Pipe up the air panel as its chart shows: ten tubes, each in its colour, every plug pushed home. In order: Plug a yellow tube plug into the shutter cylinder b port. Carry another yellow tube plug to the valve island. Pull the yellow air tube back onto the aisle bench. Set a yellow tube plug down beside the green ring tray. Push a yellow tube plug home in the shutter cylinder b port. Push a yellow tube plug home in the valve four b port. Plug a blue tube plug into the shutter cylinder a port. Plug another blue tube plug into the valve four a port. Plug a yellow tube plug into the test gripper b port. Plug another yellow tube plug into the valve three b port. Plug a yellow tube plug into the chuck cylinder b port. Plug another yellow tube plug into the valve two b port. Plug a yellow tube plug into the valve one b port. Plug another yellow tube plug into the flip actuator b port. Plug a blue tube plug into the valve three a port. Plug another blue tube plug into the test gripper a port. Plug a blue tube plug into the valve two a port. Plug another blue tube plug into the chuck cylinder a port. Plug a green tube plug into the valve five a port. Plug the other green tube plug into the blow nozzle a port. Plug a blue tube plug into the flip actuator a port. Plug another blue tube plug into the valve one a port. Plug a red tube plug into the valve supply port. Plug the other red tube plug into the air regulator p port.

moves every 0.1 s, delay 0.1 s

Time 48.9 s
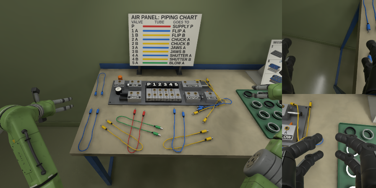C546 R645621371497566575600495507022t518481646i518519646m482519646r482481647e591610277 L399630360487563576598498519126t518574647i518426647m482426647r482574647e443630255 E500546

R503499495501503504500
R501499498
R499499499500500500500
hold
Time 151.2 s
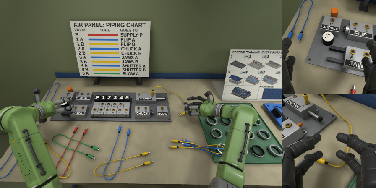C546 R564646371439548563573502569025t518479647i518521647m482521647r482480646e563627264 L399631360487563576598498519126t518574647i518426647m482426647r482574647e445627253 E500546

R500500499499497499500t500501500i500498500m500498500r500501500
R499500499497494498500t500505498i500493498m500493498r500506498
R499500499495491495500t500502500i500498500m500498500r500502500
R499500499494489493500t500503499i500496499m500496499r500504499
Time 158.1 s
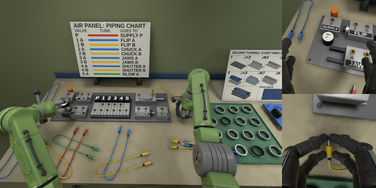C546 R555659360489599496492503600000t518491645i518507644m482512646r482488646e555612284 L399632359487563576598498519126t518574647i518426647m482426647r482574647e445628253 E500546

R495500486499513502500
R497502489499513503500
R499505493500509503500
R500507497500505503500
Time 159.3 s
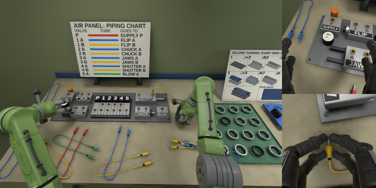C546 R553661355477597500513503599002t518490645i518508645m482513646r482488646e556614278 L399632360487563576598498519126t518574647i518426647m482426647r482574647e445628253 E500546

R504499498502500514500t500498501i500504502m500499501r500500501
R504500498502500515500
R504501498502500515500i500502501
R503501498502500515500r500501500
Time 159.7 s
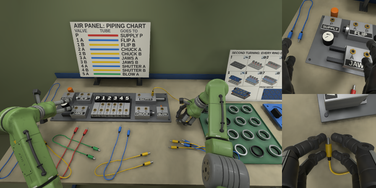C546 R554660355458591503513503599007t518488646i518512646m482512647r482487647e560613278 L399632360487563576598498519126t518574647i518426647m482426647r482574647e445628253 E500546

R503502499502500515500
R503502499501500515500m500499500r500502500
R503502499501500515500
R503503498502500515500
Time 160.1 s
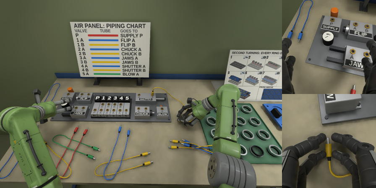C545 R555659356440580505512503599008t518488646i518512646m482512647r482487647e564613278 L399632360487563576598498519126t518574647i518426647m482426647r482574647e445628254 E500546

R502503498502500515500
R502503498502500515500m500500499
R502503499502500515500
R502503499502500515500r500502499
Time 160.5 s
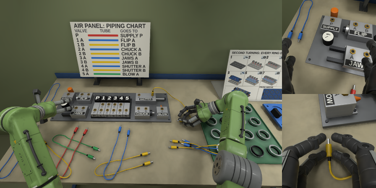C546 R556658355424565508512502599008t518488646i518512646m482512647r482488647e568613279 L399632360487563576598498519126t518574647i518426647m482426647r482574647e445628254 E500546

R502502499502500514500
R502502498502500514500m500499500e510508505
R502502498502500514500 Le500499500
R502501498502499513500m500498500r500502500e509509505 Le500497499
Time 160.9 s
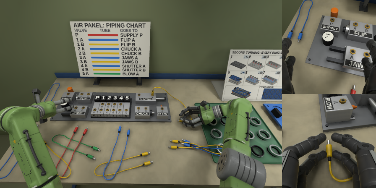C546 R556656355413548509512502599008t518488646i518512646m482513646r482488646e573613281 L399631360487563576598498519126t518574647i518426647m482426647r482574647e445627254 E500546

R501501499501499510500
R500501499501500507500
R499500498501500504500
hold
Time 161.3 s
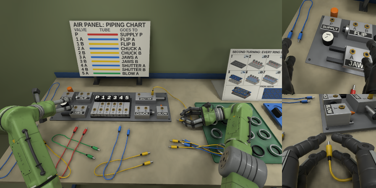C546 R557656355407535510511501599008t518488646i518512646m482513647r482488647e576616283 L399630360487563576598498519126t518574647i518426647m482426647r482574647e445626253 E500546

R499500499500500500500m500497499
hold
R500499499
R500494499m500496499
R501487499500500499500
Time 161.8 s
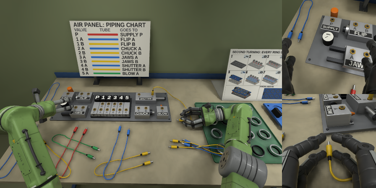C546 R557656355407535510511501599008t518488646i518512646m482513647r482488647e576616283 L399630360487563576598498519126t518574647i518426647m482426647r482574647e445627253 E500546

R501477499500500497500e497493497
R500470499501500495500r500503498
R497469500505500493500m500496499
R494471501509500491500
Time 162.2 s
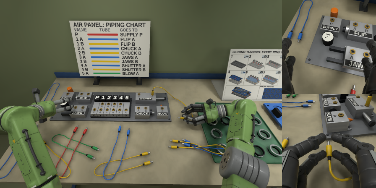C546 R557648355408539510511500599008t518488646i518512646m482512647r482487647e575613281 L399630359486563576598498519126t518574647i518426647m482426647r482574647e445627253 E500546

R492474502513499490500
R491479503515499490500
R491484503515498491500r500504499
R491486503514498491500m500496498
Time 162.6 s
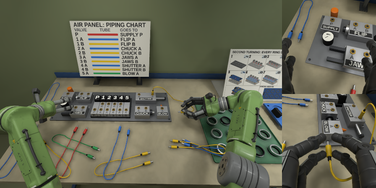C546 R555638356415549517510482598008t518488646i518512646m482512647r482487646e570612276 L399631360486563576598498519126t518574647i518426647m482426647r482574647e445627253 E500546

R490487504514498490500
R490488504514498490500
R490489504514497490500
R490489505514497489500
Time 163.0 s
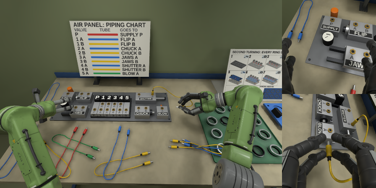C546 R551633358422557526503462592008t518488646i518512646m482512647r482487647e566614273 L399631360486563576598498519126t518574647i518426647m482426647r482574647e445627253 E500546

R490489505513497488500
R489489505513496488500r500505498
R489488505512496488500
R488488505511496488500r500505499
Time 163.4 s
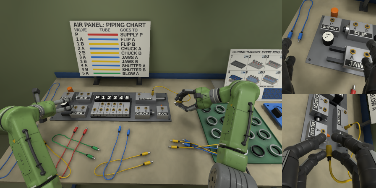C546 R547629361431564534490445583008t518488646i518512646m482512647r482487647e563617271 L399631360487563576598498519126t518574647i518426647m482426647r482574647e445627253 E500546

R487487505511496487500r500505499
R486487506510495486500
R485485509510495486500
R485484511509495486500
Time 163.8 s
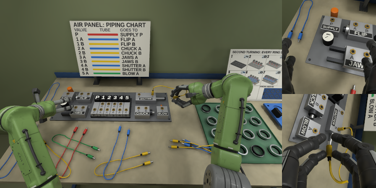C546 R542625364441570540474437573008t518488646i518512646m482512647r482488647e560617271 L399631360487563576598498519126t518574647i518426647m482426647r482574647e445627253 E500546

R484485512509495486500
R483486513508494486500r500505498
R481486513507494485500
R480486513507494485500
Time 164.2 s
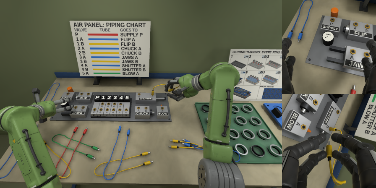C546 R535619370453576545455435562008t518488646i518512646m482512647r482488647e556615276 L399631360486563576598498519126t518574647i518426647m482426647r482574647e445627253 E500546

R480486513507493485500m500495498
R479487513506493485500
R478488513505492485500
R477489511503492485500
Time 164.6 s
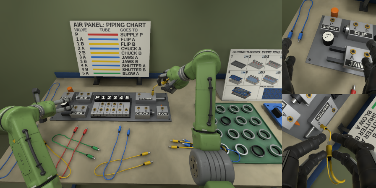C546 R526614376467581548434444550008t518488646i518512646m482512647r482488647e549611285 L399631360486563576598498519126t518574647i518426647m482426647r482574647e445627253 E500546

R476489510503492485500
R474492507502491485500
R473494505502491485500e478492515 Le500499501
R472496502501490486500
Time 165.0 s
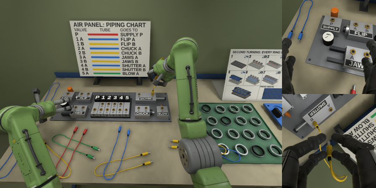C546 R517611380478585547419457540008t518488646i518512646m482512647r482488647e543606290 L399631359486563576598498519126t518574647i518426647m482426647r482574647e445627253 E500546

R470499500500490486500m500495499
R469503499499489486500
R468506499498489487500
R467507499498490489500m500494498
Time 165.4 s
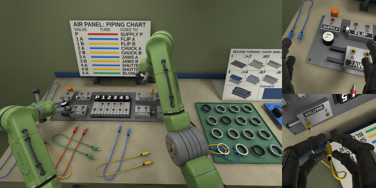C546 R505611381489589544407476527008t518488646i518512646m482512647r482488647e534603294 L399630359486563576598498519126t518574647i518426647m482426647r482574647e445626253 E500546

R468508499498490490500
R469509498497490491500
R469511498496491492500
R470513498496492493500
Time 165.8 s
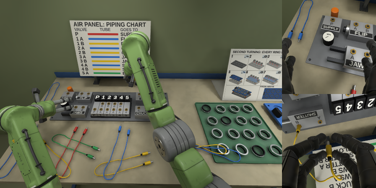C546 R492615381497592539401491513008t518488646i518512646m482512647r482488647e524599297 L399630359487563576598498519126t518574647i518426647m482426647r482574647e446626253 E500546

R472515495496493494500
R475517491496495496500
R480518484496497498500m500494497
R485519479497498499500
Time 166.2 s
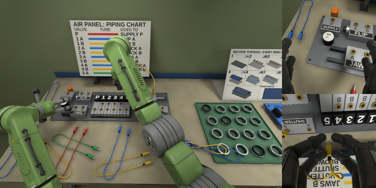C546 R480621379502594533400501503008t518488646i518512646m482512647r482488647e517596298 L399630359487563576598498519126t518574647i518426647m482426647r482574647e446626253 E500546

R488521477497499499500
R491523480497499499500
R495526487m500495498r500505498
R498526494
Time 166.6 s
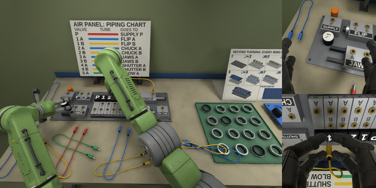C546 R474630371504596529400503501008t518488646i518512646m482512646r482488647e515601294 L399630359487563576598498519126t518574647i518426647m482426647r482574647e446626253 E500546

R500522498
R501516499
R501507499
R501502498
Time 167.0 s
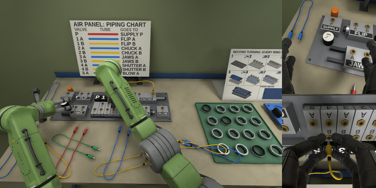C546 R474640369504596528400504501008t518488646i518512646m482512646r482488647e516606292 L399630359487563576598498519126t518574647i518426647m482426647r482574647e446626253 E500546

hold
hold
hold
R501503502
R501506503
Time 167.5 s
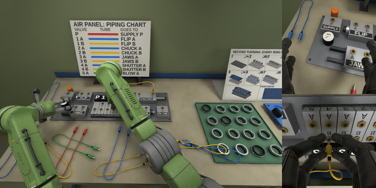C546 R474641369504596528400503501008t518488646i518512646m482512646r482488647e516607292 L399630359487563576598498519126t518574647i518426647m482426647r482574647e446626253 E500546

R501507502
R500504500
R501503499r500505497
R501502498
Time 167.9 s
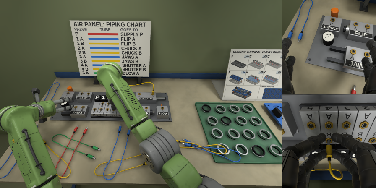C546 R473643370504596528400503501008t518488646i518512646m482512646r482488647e516607292 L399630359487563576598498519126t518574647i518426647m482426647r482574647e446626253 E500546

R502502497
R502502496r500505498
Rm500496499
Rr500505499
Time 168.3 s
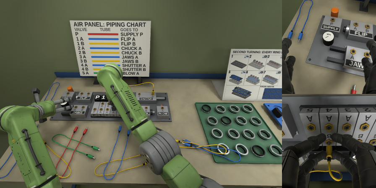C546 R474644370503596528400503501008t518488646i518512646m482511646r482488646e516608292 L399630359487563576598498519126t518574647i518426647m482426647r482574647e446626253 E500546

hold
hold
hold
hold
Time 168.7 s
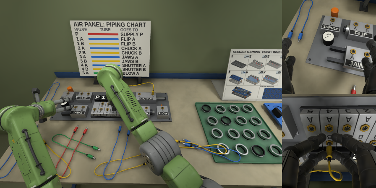C546 R474644370503596528400503501008t518488646i518512646m482512646r482488646e516609291 L399630359487563576598498519126t518574647i518426647m482426647r482574647e446626253 E500546

Rt500505500i500495500m500499500r500501500
Rm500500501r500499500
Rt500505500i500495500m500500501
Rt500504500i500495500m500499500
R501500499t500505497i500491496m500489495r500510496
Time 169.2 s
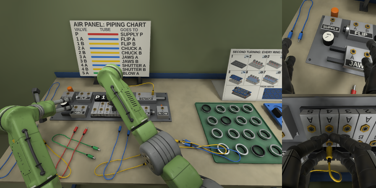C546 R474645370504596528400503501000t518493647i518508647m482513647r482487646e516609291 L399630359487563576598498519126t518574647i518426647m482426647r482574647e446626253 E500546

R501502499t500514492i500479488m500476488r500522490
R501504499t500522486i500469478m500466479r500533481
R501505499t500523485i500467476m500465477r500535478
R501506499i500468477r500531480
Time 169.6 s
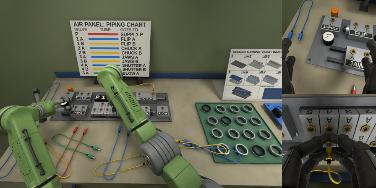C546 R474645370503596528400503501000t518495645i518505645m482507645r482492644e516609291 L399630359487563576598498519126t518574647i518426647m482426647r482574647e446626253 E500546

R501504500t500523486i500467477m500471480r500529481
R502503499
R502505499
R501507499
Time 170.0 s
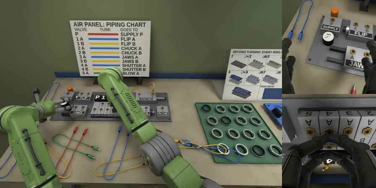C546 R474647370503596528400503501000t518496645i518505645m482504644r482495643e516610291 L399630360487563576598498519126t518574647i518426647m482426647r482574647e446626253 E500546

R501509499
R501510499
hold
Rt500520489i500470481m500474484r500526485
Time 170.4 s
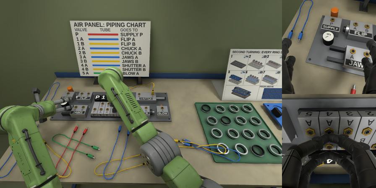C545 R473647370503596528400503501000t518496645i518505645m482504644r482495643e516610292 L399630360487563576598498519126t518574647i518426647m482426647r482574647e445626254 E500546

Rt500500502i500502501m500501503r500499503
hold
R501506499t501490502i500509501m500509502r500491502
R501499498t501483501i500512501m500512500r500489500
R502488495t501481501r500490500
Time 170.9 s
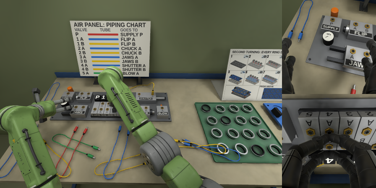C545 R473647370503596528400503501000t518495645i518507645m482508647r482492647e516610292 L399630360487563576598498519126t518574647i518426647m482426647r482574647e445626254 E500546

R503474490501502501500t500491500i500512502e500497497 Le500499500
R505467484503505502500t499500500i500505501
R508469480504510503500t500503500i500501500
R509474479505514505500i500499500
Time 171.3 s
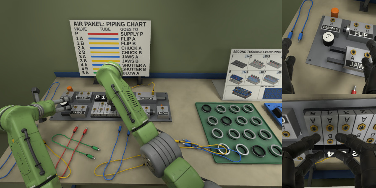C546 R475639366503596529400502504025t518479646i518520647m482518647r482482647e517609289 L399630359487563576598498519126t518574647i518426647m482426647r482574647e446625252 E500546

R509480481505515506500
R510485483505515506500
R510487485505515506500
R510488486505515506500
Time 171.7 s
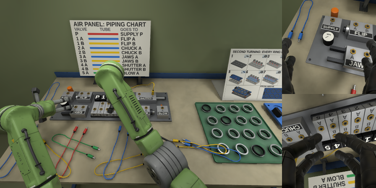C546 R478630359502593536403493524022t519481646i518519647m482518647r482482647e520609282 L399630360487563576598498519126t518574647i518426647m482426647r482574647e446625253 E500546

R510488487505515507500
R511489489505515507500
R512490492504515507500
R513491494504515508500
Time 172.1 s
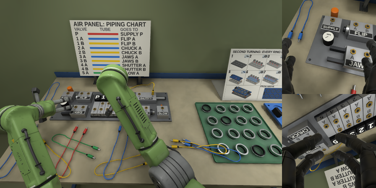C546 R481625354501590543412481543022t519481646i518519647m482519647r482482647e523611276 L399630360487563576598498519126t518574647i518426647m482426647r482574647e446625253 E500546

R514491495504514508500
R514490495504514509500
R515489495504514509500
R516490495504514509500
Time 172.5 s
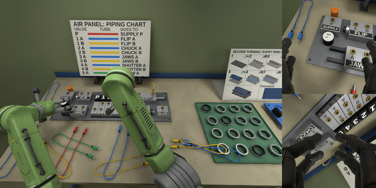C546 R487620353500587549428466560022t519481646i518519647m482519647r482482647e528613272 L399630360487563576598498519126t518574647i518426647m482426647r482574647e446625253 E500546

R517491495504513510500
R518492496504513510500
R518492496503513511500
R518493496503513511500
